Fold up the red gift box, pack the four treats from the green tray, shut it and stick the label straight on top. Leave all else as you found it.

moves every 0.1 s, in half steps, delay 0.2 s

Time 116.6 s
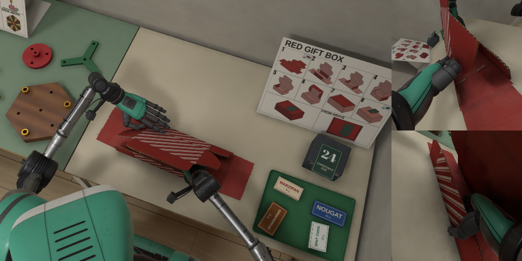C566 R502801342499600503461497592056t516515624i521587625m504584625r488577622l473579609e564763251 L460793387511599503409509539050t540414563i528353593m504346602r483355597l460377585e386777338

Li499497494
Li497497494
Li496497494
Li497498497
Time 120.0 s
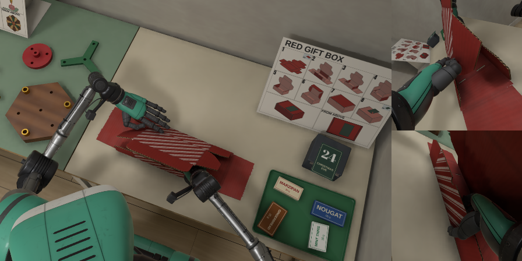C566 R502801342499600503461497592056t516515624i521587625m504584625r488577622l473579609e564763251 L460792388511599503409509540046t540414563i527360601m504346602r483355597l460377585e388775340

L515478539500494500500i500496495
L515484543500492500500i498496495
L512490545502488500500i499496495
L513494543502488500500
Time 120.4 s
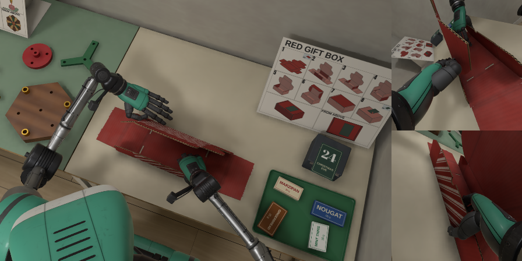C566 R502801342499600503461497592056t516515624i521587625m504584625r488577622l473579609e564763251 L463787395511599503407509536047t540414563i528358599m504346602r483355597l460377585e392770344

L511498543502488500500i500496495
L507502540500488500500i500497496
L504506537500488500500t500500499
L500508535500490500500
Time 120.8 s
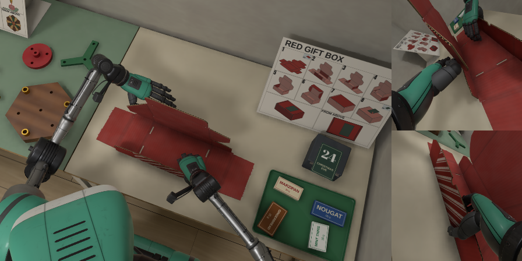C566 R502801342499600503461497592056t516515624i521587625m504584625r488577622l473579609e564763251 L465786403510599504405509529048t540414563i527356597m504346602r483355597l460377585e396766347

L498510532502492500500t501500500
L499510530502492500500t500500501
L500508520
hold
